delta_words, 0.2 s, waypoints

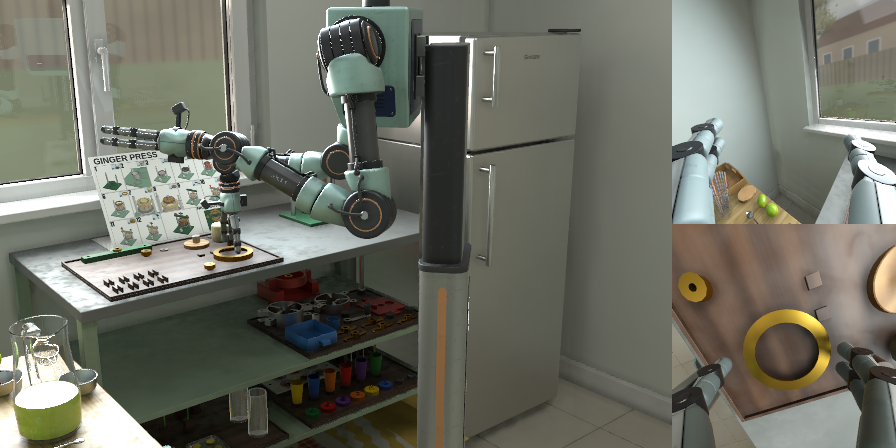R -298 599 2060, 1 100 0, -33 0 94, 115, tips 0 -67 146, 12 65 147, -12 65 146. L -447 232 1603, -97 -8 22, 21 18 96, 126, tips 0 75 145, 12 -74 147, -12 -74 147. Base. Camera 650, 0 26 97, 100 1 0

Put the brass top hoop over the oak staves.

R left 1 down 3 away 1 tipaway 0t500500500i500500500m500500500 L right 0 B500500500
